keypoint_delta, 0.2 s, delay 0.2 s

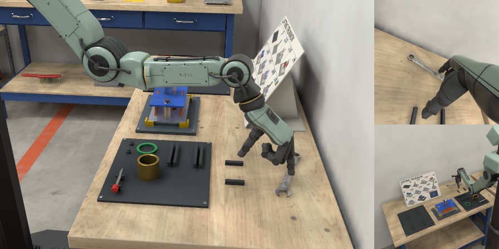R 217 618 949, -12 99 6, 90 13 -42, 82, tips 20 -12 148, 20 125 148, 8 52 90, -13 48 80. Base. Camera 1512, 1 47 88, 100 -1 0

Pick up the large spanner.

R518499495529510485502493501t500513501i500490502m500500500r500500500 B500500500
